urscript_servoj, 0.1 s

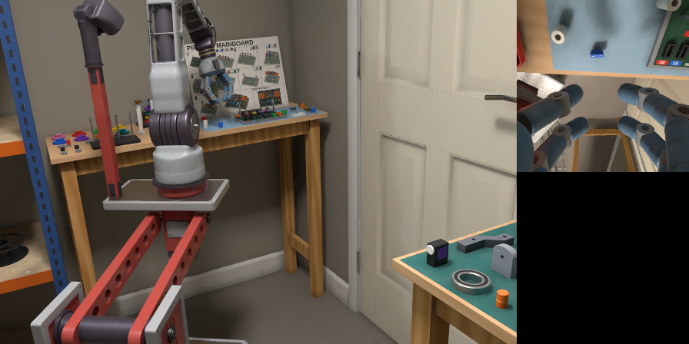R joints -1 1 121 -15 67 56, 666 -58 961, -14 -25 -96, 67 -73 9, 32, tips 19 -26 147, 18 23 147, -18 23 147, -18 -23 147. Torso joints 263. Base. Camera -1072 -509 1272, 93 18 -32, 17 -98 -6
servoj([-0.0099, 0.0095, 2.1191, -0.2684, 1.1776, 0.9748])
rq_move(189)
set_thumb([0.019, -0.026, 0.147])
set_index([0.018, 0.023, 0.147])
set_middle([-0.018, 0.023, 0.147])
set_ring([-0.018, -0.023, 0.147])
set_torso([0.263])
set_base([0.000, 0.000, 0.0000])

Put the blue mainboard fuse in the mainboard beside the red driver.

servoj([-0.0108, 0.0213, 2.1368, -0.2715, 1.1483, 0.9835])
rq_move(203)
set_thumb([0.019, -0.025, 0.147])
set_index([0.018, 0.019, 0.146])
set_middle([-0.018, 0.020, 0.146])
set_ring([-0.018, -0.019, 0.146])
